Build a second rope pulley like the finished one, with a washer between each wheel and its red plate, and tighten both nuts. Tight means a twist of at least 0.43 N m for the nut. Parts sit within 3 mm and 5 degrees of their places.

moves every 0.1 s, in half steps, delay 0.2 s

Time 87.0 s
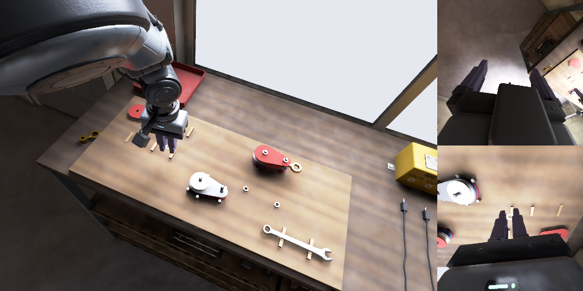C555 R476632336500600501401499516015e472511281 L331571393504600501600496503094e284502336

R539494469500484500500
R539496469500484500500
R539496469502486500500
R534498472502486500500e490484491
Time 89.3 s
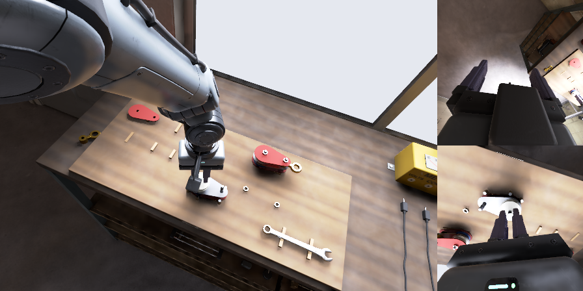C555 R497636319500600502400500493015e471508277 L331571393504600501600496503094e284502336

R500504500
R500506498
R500508498
R500510500
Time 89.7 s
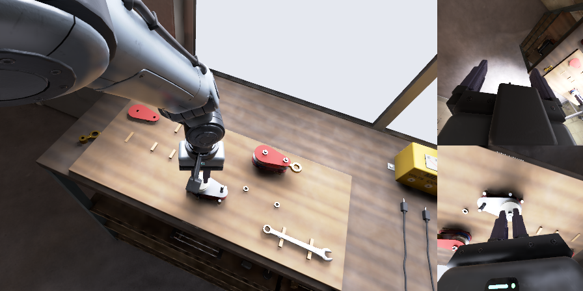C555 R497637319500600502400500493015e472509277 L331571393504600501600496503094e284502336

R500510500
R500506500
R500504500
hold
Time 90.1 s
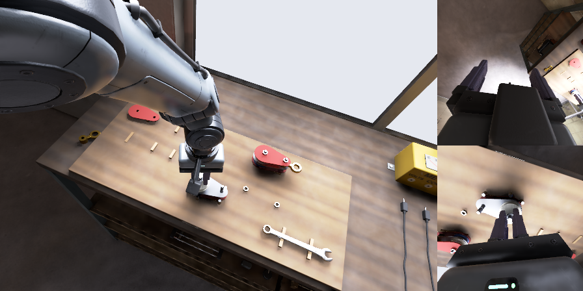C555 R497639319500600502400500493015e472510277 L331571393504600501600496503094e284502336

R500502502
hold
hold
R500500500
hold
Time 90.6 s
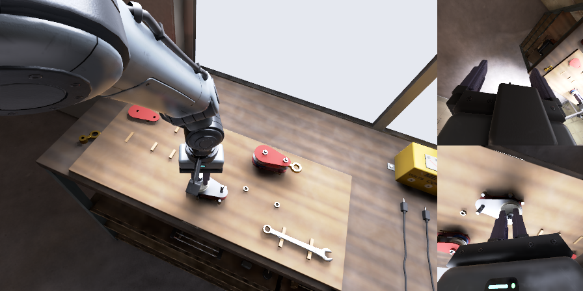C555 R497639319500600502400500493015e473511277 L331571393504600501600496503094e284502336

R500500500500500500515
R500500500500500500510
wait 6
R500492500
R500484500
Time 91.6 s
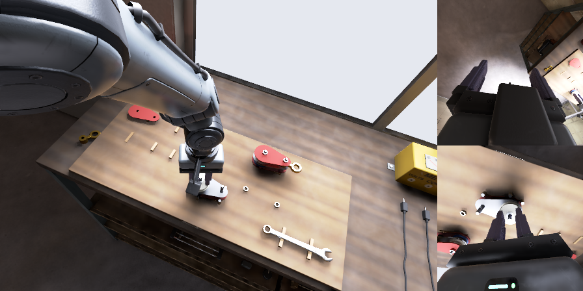C555 R497639319500600502400500493025e473511277 L331571393504600501600496503094e284502336

R500478500
R500476500
R498472501
R495472503500498502500
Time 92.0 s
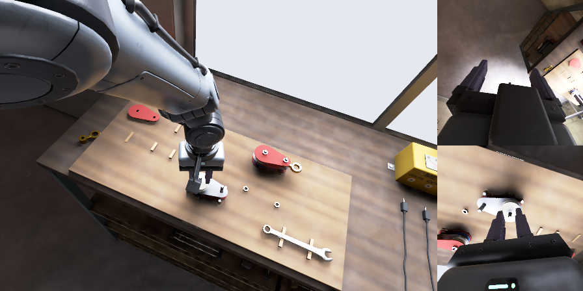C555 R497636319500600502400500493025e471508276 L331571393504600501600496503094e284502336

R488474505500492502500
R482476508500484500500
R473486510500478500500
R465496514500474502500
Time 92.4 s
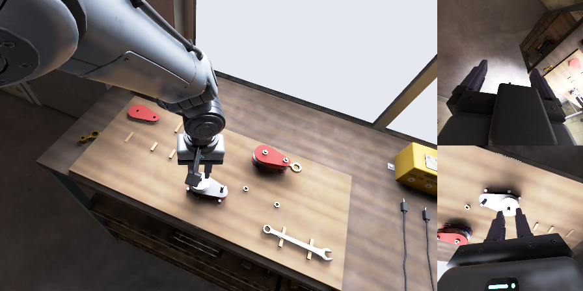C555 R495630320499600502401499489025e468504275 L331571393504600501600496503094e284502336

R459500514501472502500e492492515
R457502516501472502500
R457502516500470502500
R456502518500468502500
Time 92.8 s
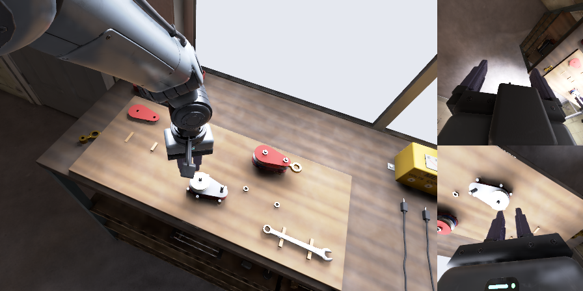C555 R487629323498600502405499469025e467502278 L331571393503600501600496503094e284502336

R454502517501468502500
R454502519501466502500
R452502519502464500500
R449504520501466502503
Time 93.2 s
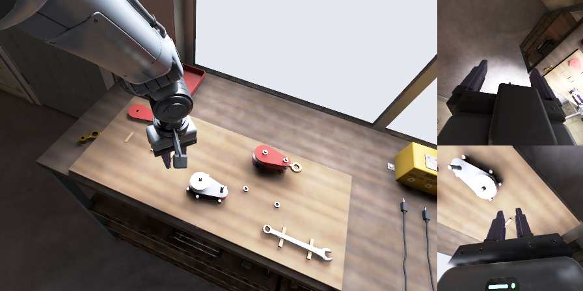C555 R479629327496600502413498450025e466501280 L331571393503600501600497503094e284502336

R449504520500466502500
R448504520500464502500
R448502520501462502500e495498528
R446504519501462502500e495498530
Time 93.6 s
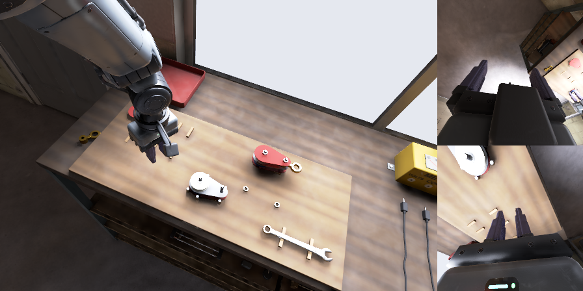C555 R467630332495600501432497426025e466502285 L331571393503600501600497503094e284502336

R447504522501462502500
R446502519500464502500
R448502520500464502500
R447504522501462502500
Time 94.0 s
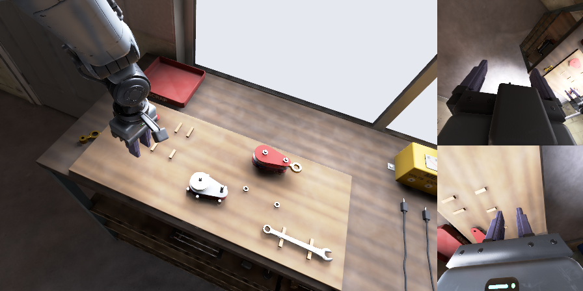C555 R456631337493600500457497410028e465502292 L331571393503600501600497503094e284501336

R447504522501462502500
R448502520501462502500e484500539
R449502520501464502500
R449502520501464502500
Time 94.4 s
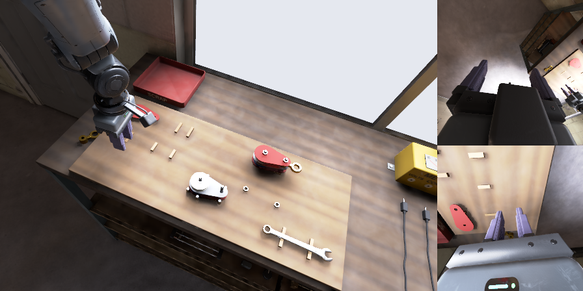C555 R444631342492600498484497401028e463503300 L331571393503600501600497503094e284501336

R449502520500464502500
R449502520500464502500e486510538
R451502521501466502500e494518532
R452504519501466502500e490514532
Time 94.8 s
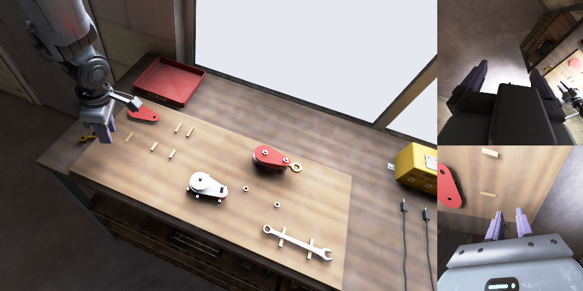C555 R433632347492600496512497401028e460504309 L331571393503600501600497503094e284502336

R454504517501468502500e487514534
R454502517501468502500e490516531
R456502518502470500500e486512531
R459502516500470500500e485512533
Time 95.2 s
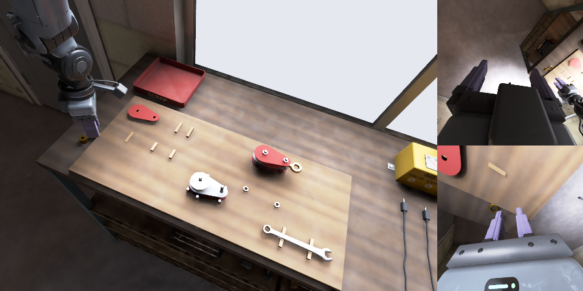C555 R423633352491599495537498407028e458507316 L331571393503600501600497503094e284502336

R461504515500472502500e490518531
R464508513501474502500e493522527
R473518510501478502500e487520528
R482526508500482502500e484516529
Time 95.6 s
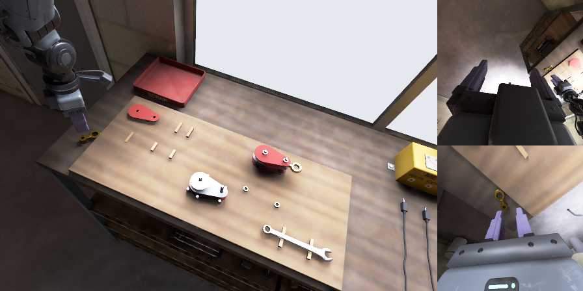C555 R414633356492599493556499417028e455511323 L331571393503600501600497503094e284501336

R490530506500490500500
R498530501
R500528500
R502526500
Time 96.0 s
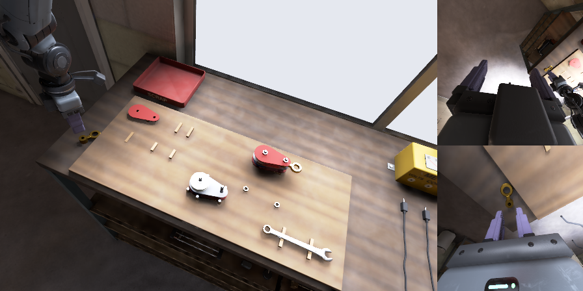C555 R410639358492599492565499424028e452515329 L331571393503600501600497503094e284501336

R500522500
R500518498
R500510500
hold
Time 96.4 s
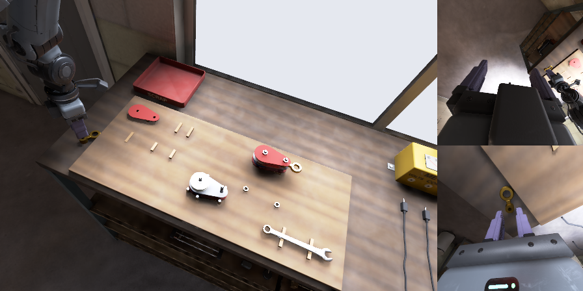C555 R410645357492599492565499424028e452518331 L331571393503600501600496503094e284501336

hold
hold
R500502500500498500504
R500508500
R500512500
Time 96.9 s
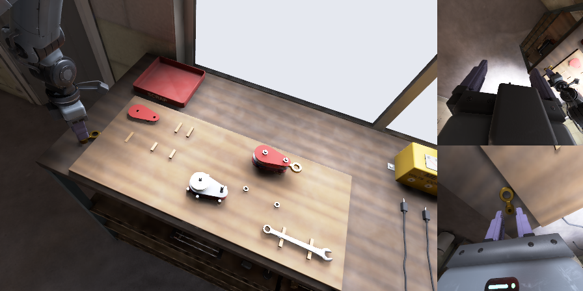C555 R410645357492599492565499424028e451518331 L331571393504600501600496503094e284501336

R499512498
R499510498
R498510500
R500512500502500500500
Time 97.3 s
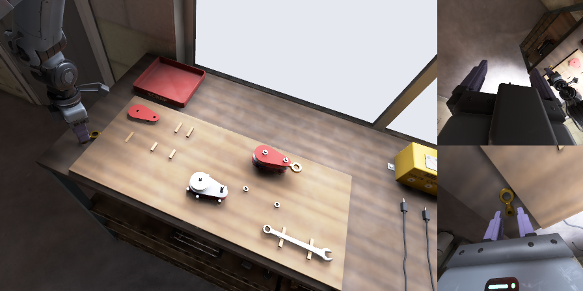C555 R410648357493599492566499425032e451520333 L331571393504600501600496503094e284501336

R500512500
R500512500
R498512501
R498512500
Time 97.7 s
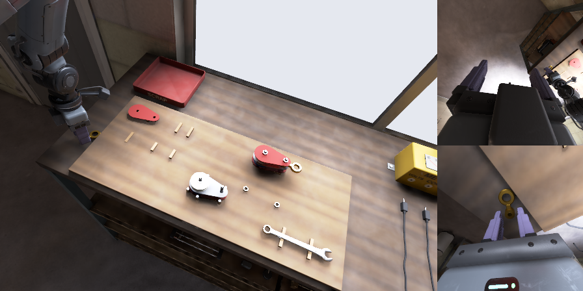C555 R410650357492599493566500425032e451521334 L331571393504600501600496503094e284501336

R500510500
R500508500
hold
R500502500
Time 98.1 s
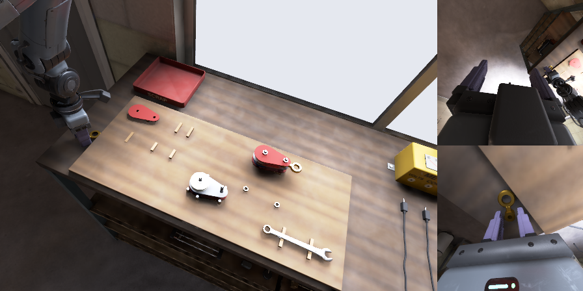C555 R410653357492599493566500425032e450523335 L331571393503600501600496503094e284501336

hold
hold
R500500500500500500492
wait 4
R500500500500500500492
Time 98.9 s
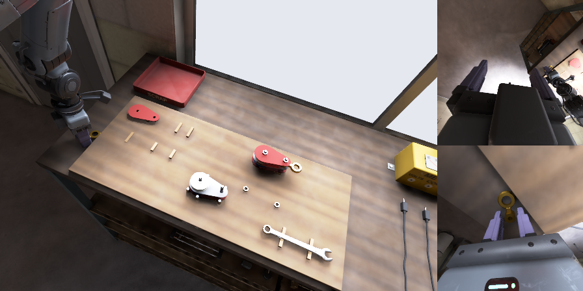C555 R410653357492599493566500425032e450523335 L331571393504600501600496503094e284501336

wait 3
R500500500500500500492
hold
hold
R500492500
R500482500
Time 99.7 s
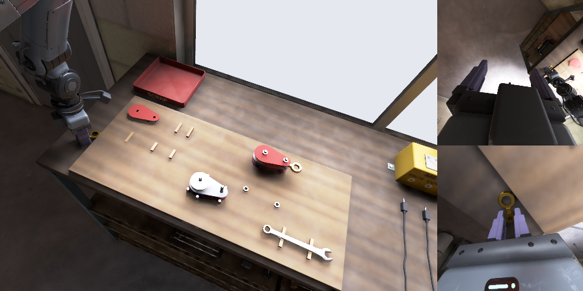C555 R410653357492599493566500425021e450523335 L331571393504600501600496503094e284501336

R500476500
R500474500
R500470500
R500466500
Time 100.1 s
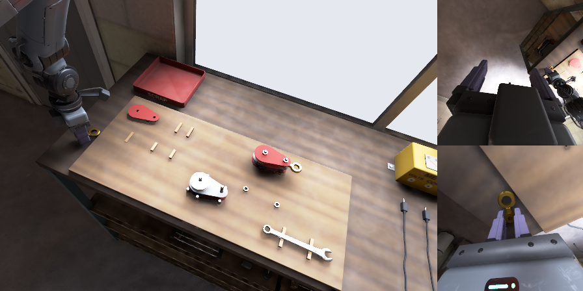C555 R410649357492599493566500425021e451520333 L331571393504600501600496503094e284501336

R502464500
R502464499500502500500
R509464496500506500500
R520466493500512500500
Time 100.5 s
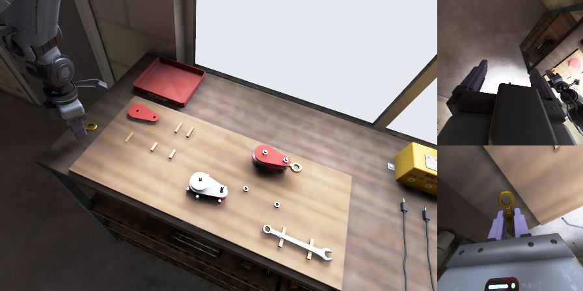C555 R410642357492599493566500424021e453515328 L331571393504600501600496503094e283501336

R532474488500514498500
R539482483499514498500
R544488482499516498500
R548492483500516498500
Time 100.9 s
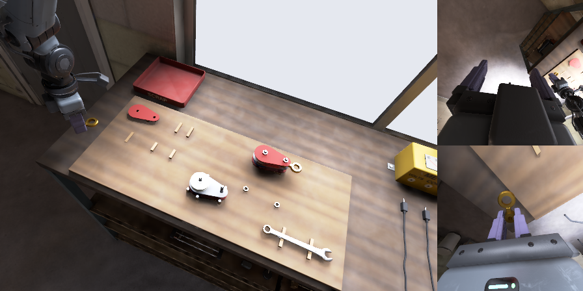C555 R415635355492600494559500419021e458513320 L331571393504600501600496503094e283501336

R550494482500516498500
R550494482500518498500
R551492480500518498500
R553492478500518498500
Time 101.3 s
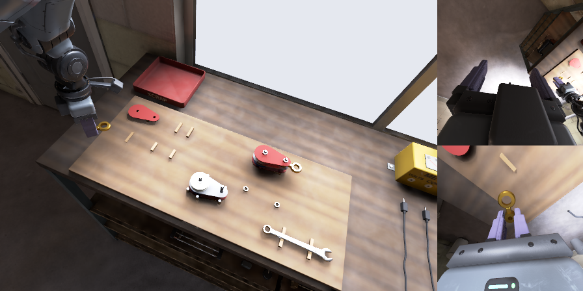C555 R426634351493600495548499412021e466514309 L331571393504600501600496503094e283501336

R555494479500518498500
R555494479499518498500
R555492479499520498500e510492453
R557492479500520498500e503484455
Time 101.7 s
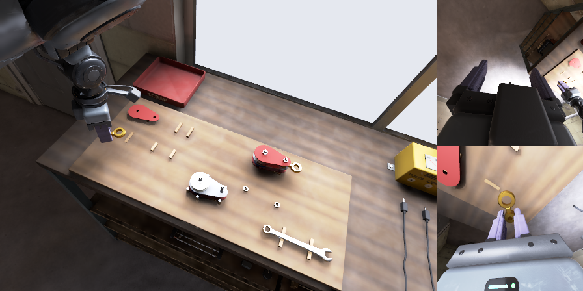C555 R437632346493600497535499406021e472516297 L331571393504600501600496503094e283501336

R559494478500520498500
R559494480500520498500
R559492480501520496500
R557492477499518496500
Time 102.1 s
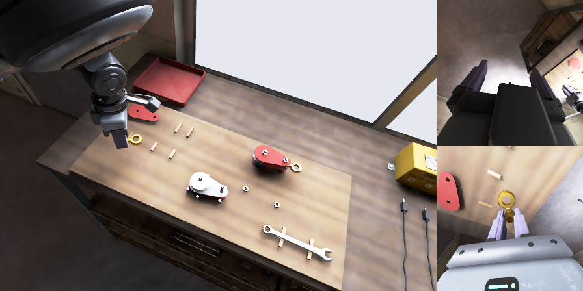C555 R450631340493600497521499402021e472512287 L331571393504600501600496503094e284502336

R557492477499518498500
R559492478500520498500
R559492480500520498500
R557492479500520498500
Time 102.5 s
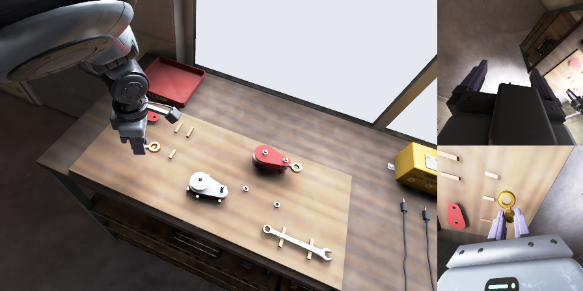C555 R462629335495600498506498400021e471508280 L331571393504600501600496503094e284502336

R555494479500518498500
R557496479500518498500
R555498479500518498500
R555498479500518498500
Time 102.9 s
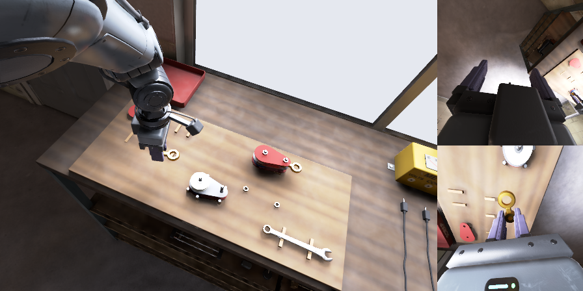C555 R475628330496600499491499400021e470506275 L331571393504600501600496503094e284502336

R555498479500518498500
R552498480500518498500
R550500482500518498500
R548500481499516498500
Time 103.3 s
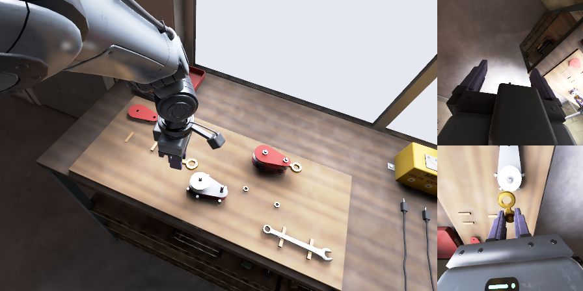C555 R487627325497600500478500403021e470506272 L331571393504600501600496503094e284502336

R546500483499514498500
R543500484500510498500
R543500484500506498500e500498502
R541498484
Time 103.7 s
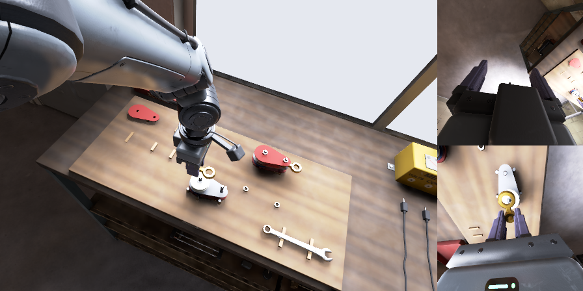C555 R497627321498600500466499406021e470506271 L331571393504600501600496503094e284502336

R541498486
R536500487
R532504488
R530506489500500500500
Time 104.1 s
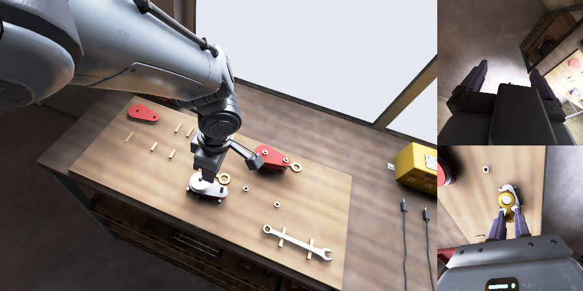C555 R506627317499600500465500406021e470507271 L331571393504600501600496503094e284501336

R523512491
R514518495
R505522497
R502518499
